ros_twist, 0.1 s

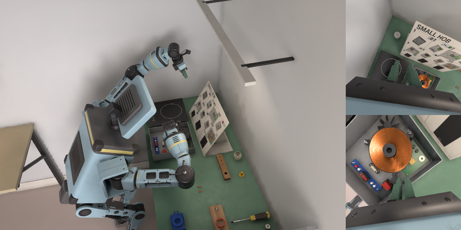R 454 -44 94, 15 18 -97, 79 -62 1, 8. L 663 270 352, 29 -1 -96, 0 -100 1, 22. Base. Camera 122 -1174 1454, 21 70 -68, 93 -35 -8

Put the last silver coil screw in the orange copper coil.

right_twist: {linear: {x: -0.047, y: 0.094, z: -0.008}, angular: {x: 0.06, y: -0.03, z: -0.22}}
right_gripper: {position: 0.006}
left_twist: {linear: {x: 0.000, y: 0.000, z: 0.000}, angular: {x: 0.00, y: 0.00, z: 0.00}}
left_gripper: {position: 0.022}
cmd_vel: {linear: {x: 0.000, y: 0.000}, angular: {z: 0.00}}
